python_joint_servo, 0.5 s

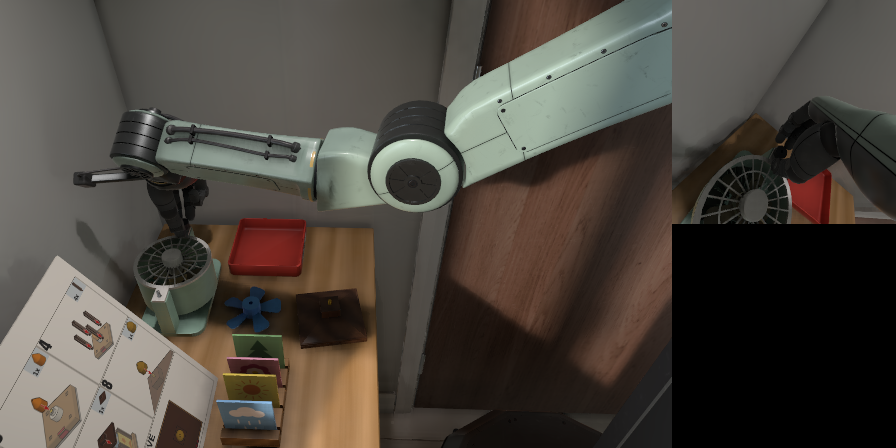R joints 11 46 45 -36 -81 75, 765 -243 866, 0 -1 -100, 13 -99 1, 26, tips 19 34 149, 31 79 150, 9 79 150, -14 49 80. Torso joints 661. Base. Camera 468 411 1426, 3 -76 -65, -100 -4 0
arm.servo_j([0.185, 0.807, 0.793, -0.625, -1.408, 1.303])
arm.gripper.move(0.026)
arm.move_thumb(0.019, 0.034, 0.149)
arm.move_index(0.031, 0.079, 0.150)
arm.move_middle(0.009, 0.079, 0.150)
arm.move_ring(-0.014, 0.049, 0.080)
torso.move(0.661)
base.move(0.000, 0.000, 0.000)

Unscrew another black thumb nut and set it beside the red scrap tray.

arm.servo_j([0.188, 0.804, 0.802, -0.615, -1.413, 1.297])
arm.gripper.move(0.013)
arm.move_thumb(0.019, 0.036, 0.149)
arm.move_index(0.031, 0.070, 0.150)
arm.move_middle(0.009, 0.070, 0.150)
